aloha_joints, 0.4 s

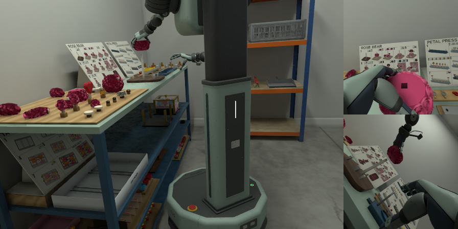R joints 54 19 79 17 -50 -54 -83, 640 -139 862, 45 64 -62, 24 58 78, 81, tips 13 -10 103, 18 89 104, 3 89 105, -11 90 102. L joints 126 -12 30 91 60 6 96, 622 120 1019, 65 -16 -74, -24 -97 0, 81, tips 13 21 98, 18 -89 104, 3 -87 106, -10 -86 104. Torso joints 765. Base. Camera -986 681 1026, 87 -40 -28, -44 -90 -7
[2.201, -0.206, 0.530, 1.594, 1.039, 0.104, 1.671, 1.00, 0.013, 0.021, 0.098, 0.018, -0.089, 0.104, 0.003, -0.087, 0.106, -0.010, -0.086, 0.104, 0.940, 0.336, 1.381, 0.300, -0.877, -0.942, -1.442, 1.00, 0.013, -0.010, 0.103, 0.018, 0.089, 0.104, 0.003, 0.089, 0.105, -0.011, 0.090, 0.102, 0.765, 0.000, 0.000, 0.000]

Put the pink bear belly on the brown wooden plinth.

[2.167, -0.211, 0.512, 1.576, 1.041, 0.116, 1.681, 1.00, 0.011, 0.014, 0.100, 0.017, -0.080, 0.107, 0.004, -0.080, 0.107, -0.010, -0.086, 0.104, 0.940, 0.337, 1.382, 0.300, -0.876, -0.942, -1.442, 1.00, 0.013, -0.010, 0.103, 0.018, 0.089, 0.104, 0.003, 0.089, 0.105, -0.011, 0.090, 0.102, 0.765, 0.000, 0.000, 0.000]
